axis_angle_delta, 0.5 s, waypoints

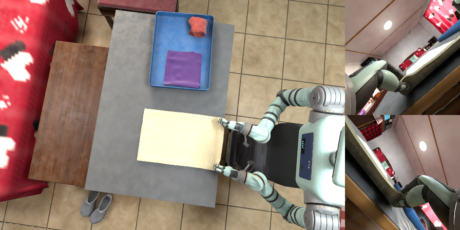R 440 -121 836, 61 -30 -73, 75 -5 65, 0, tips 12 31 106, 17 44 106, 3 44 106. L 439 108 834, 64 -14 -75, -76 2 -65, 0, tips 12 -31 106, 16 -45 106, 3 -43 107. Base. Camera 674 21 2034, 2 -12 -99, -99 -13 0

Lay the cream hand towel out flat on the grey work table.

right position: -0.2 0.0 -0.3; rotation: -0.29 0.89 -0.35 0.2; gripper: 0.0; thumb: 0.1 1.8 -0.7; index: -0.1 -1.1 -0.4; middle: 0.0 -0.6 -0.3
left position: -0.2 0.0 -0.3; rotation: 0.92 0.37 -0.10 0.1; gripper: 0.0; thumb: 0.1 -1.9 -0.7; index: 0.0 1.3 -0.5; middle: 0.1 0.8 -0.5
base: -0.1 0.0 0.0
